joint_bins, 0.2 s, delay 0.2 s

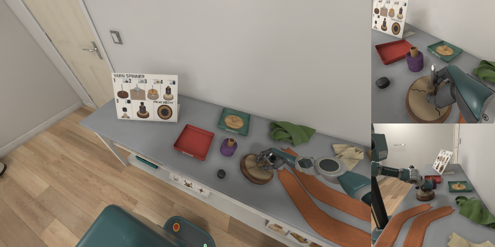R joints 69 66 -94 95 122 -34 -18, 503 -184 67, -25 43 -86, 86 51 0, 17, tips 15 27 124, 24 60 125, 6 58 125, -10 40 66, -21 39 60. Torso joints 691. Base. Camera 124 29 630, 60 29 -75, 43 -90 0

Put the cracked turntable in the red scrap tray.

129 129 128 129 127 127 129 0 129 134 127 128 124 128 128 129 127 128 128 126 128 127 126 128 128 128 128
